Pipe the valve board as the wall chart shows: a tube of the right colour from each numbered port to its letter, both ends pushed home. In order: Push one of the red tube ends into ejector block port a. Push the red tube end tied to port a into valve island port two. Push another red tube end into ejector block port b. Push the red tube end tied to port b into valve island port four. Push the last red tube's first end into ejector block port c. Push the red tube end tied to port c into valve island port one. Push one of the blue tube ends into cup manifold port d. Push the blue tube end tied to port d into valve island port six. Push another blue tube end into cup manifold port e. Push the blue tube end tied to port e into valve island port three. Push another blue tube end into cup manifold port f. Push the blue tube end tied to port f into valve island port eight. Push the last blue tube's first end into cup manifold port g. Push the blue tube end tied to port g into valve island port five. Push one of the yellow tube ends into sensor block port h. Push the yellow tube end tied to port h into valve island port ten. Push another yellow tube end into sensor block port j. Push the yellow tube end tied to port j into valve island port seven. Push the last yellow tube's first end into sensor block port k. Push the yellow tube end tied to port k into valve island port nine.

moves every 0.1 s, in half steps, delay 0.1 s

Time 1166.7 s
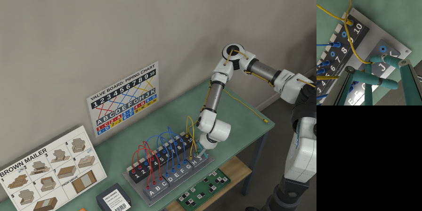C548 R539871508473592528564539433035t500554654i509502700m491502699e581770567

Ri493502498m507503499
hold
Ri512507500m489506499
Ri511504498m490503497
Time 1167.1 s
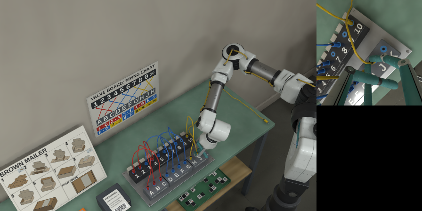C548 R539870508473592528563539433033t500554654i508502699m493501699e581770566

Ri511502498m489502497
R502498499i505504500m492505501
Ri500504502m497506503
Ri498504502m501505503
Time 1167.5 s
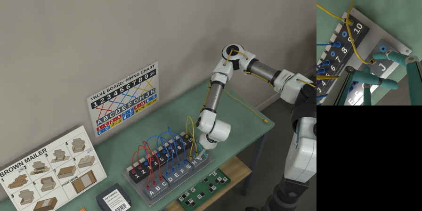C548 R539871508473592528564539433051t500554654i520507698m480506697e581770567

Rm503502502
hold
hold
hold
